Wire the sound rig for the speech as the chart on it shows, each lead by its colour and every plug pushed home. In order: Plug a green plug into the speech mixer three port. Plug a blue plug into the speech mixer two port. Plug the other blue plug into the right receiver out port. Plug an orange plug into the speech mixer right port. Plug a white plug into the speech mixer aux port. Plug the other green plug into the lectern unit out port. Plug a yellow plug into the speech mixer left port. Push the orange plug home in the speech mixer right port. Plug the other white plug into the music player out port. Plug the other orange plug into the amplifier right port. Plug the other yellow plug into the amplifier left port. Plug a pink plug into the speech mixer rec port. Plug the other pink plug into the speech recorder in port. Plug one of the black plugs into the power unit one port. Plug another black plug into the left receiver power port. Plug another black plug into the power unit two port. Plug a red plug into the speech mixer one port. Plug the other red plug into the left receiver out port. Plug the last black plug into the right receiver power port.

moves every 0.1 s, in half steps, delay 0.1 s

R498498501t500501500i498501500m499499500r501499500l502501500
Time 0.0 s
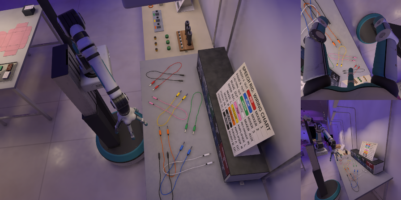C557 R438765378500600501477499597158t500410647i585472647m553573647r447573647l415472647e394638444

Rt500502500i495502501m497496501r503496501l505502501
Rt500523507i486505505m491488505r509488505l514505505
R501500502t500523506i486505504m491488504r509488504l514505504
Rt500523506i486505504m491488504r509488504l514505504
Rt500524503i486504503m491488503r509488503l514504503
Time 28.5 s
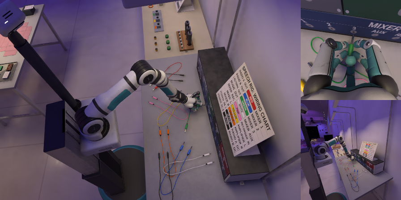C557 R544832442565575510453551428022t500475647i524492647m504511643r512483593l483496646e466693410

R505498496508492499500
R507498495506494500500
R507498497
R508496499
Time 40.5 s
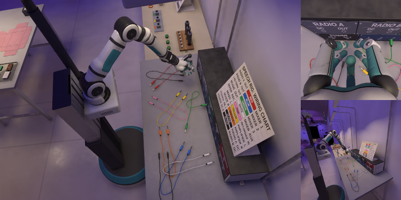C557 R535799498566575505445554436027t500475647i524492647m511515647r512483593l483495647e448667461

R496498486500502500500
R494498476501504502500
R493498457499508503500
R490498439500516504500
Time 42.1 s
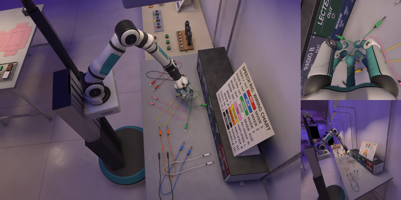C557 R527801442541583462433556548027t500475647i524492647m511515647r512483593l483495647e452662445

R492500438516564496500
R492500440516564496500
R492500440515564494500
R491500441515564494500
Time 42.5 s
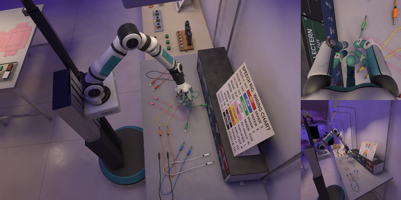C557 R524801429524586455468550580027t500475647i524492647m511515647r512483593l483495647e455663439

R491500441515564494500
R493500442513564495500
R492500440513566495500
R491500441515566494500
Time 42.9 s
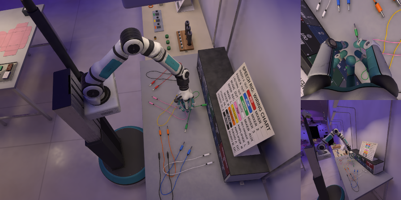C557 R522802416506590458514541590027t500475647i524492647m511515647r512483593l483495647e458664431

R491500441516564496500
R491498443514564496500
R493498442514564496500
R492500445516564496500
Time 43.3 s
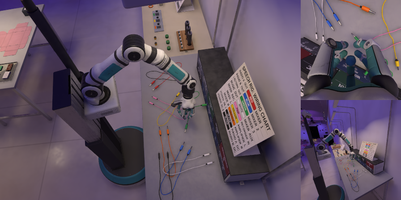C557 R520802404490595469558531575027t500475647i524492647m511515647r512483593l483495647e460666420

R492500445516564498500
R494500444516564498500
R492500445516564498500
R492498445516564498500
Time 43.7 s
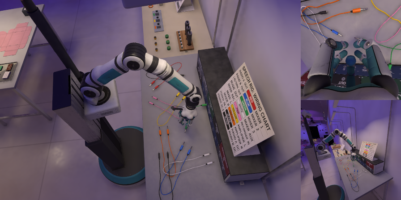C557 R518803393482598488589521541027t500475647i524492647m511515647r512483593l483495647e461668408

R491496443517564499500
R492498440517564499500
R491500441520564500500
R492502440520564500500
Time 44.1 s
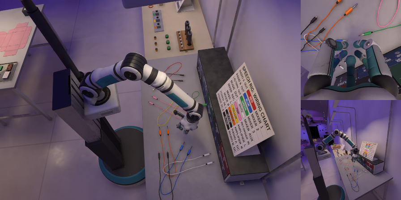C557 R517802382482598508598518502027t500475647i524492647m511515647r512483593l483495647e460669398

R492504440520562500500
R489504442522562500500
R489502444523562499500
R488504444524562501500
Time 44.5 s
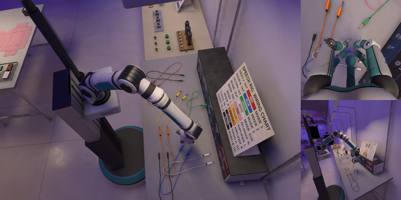C557 R515803368493594533585523453027t500475647i524492647m511515647r512483593l483495647e456674381

R488504440524560501500
R486504436524558501500
R486508430526558500500
R485518428525558498500
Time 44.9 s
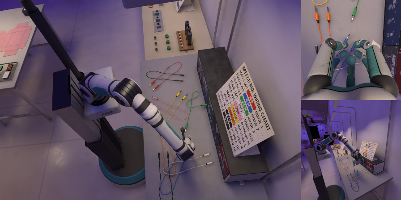C557 R514804355511586550556536425027t500475647i524492647m511515647r512483593l483495647e450680367

R486544436523550499500
R491568452522540502500
R495574478516526502500
R500566500510512502500
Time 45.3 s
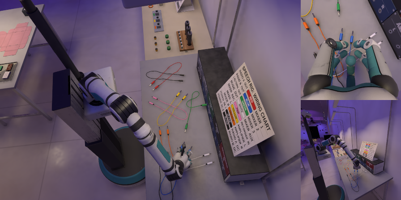C557 R512816342529576557528551418027t500475647i524492647m510515647r512483593l483495647e448695356

R501538508504504500500
R498510505
hold
hold
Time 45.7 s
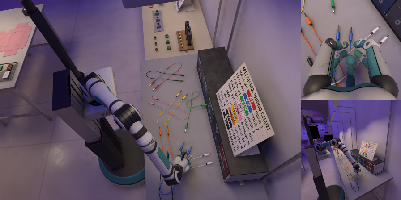C557 R513823343531575559525553419027t500475647i524492647m511515647r512483593l483495647e448699355

R498498501
hold
R499498503
R498498505
hold
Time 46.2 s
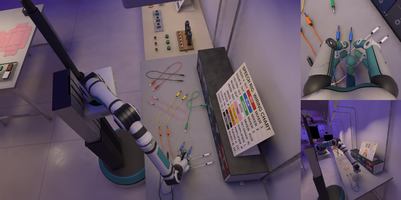C557 R513823343531575559525553419027t500475647i524492647m511515647r512483593l483495647e448700355

hold
hold
R500514504
R502528506501500502500
R500520504
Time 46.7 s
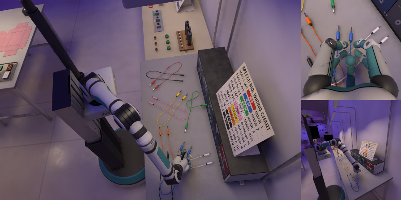C557 R513825344531575559525553419027t500475647i524492647m511515647r512483593l483495647e449702355

R499506503
R498498501
hold
hold
hold
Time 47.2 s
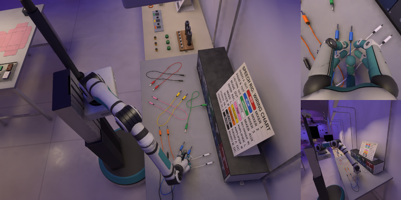C557 R513827344530575559525554419027t500475647i524492647m511515647r512483593l483495647e450703355

R503502512
R508506525500502500500
R517514547500504500500
R527522560
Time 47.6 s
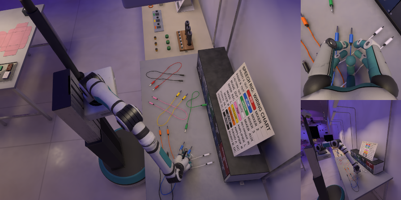C557 R515829348531575559524554419026t500475647i524492647m511515647r512483593l483495647e451703356

R523530551500502500500
R513534531500504500500
R504532516
R500524504499502498500
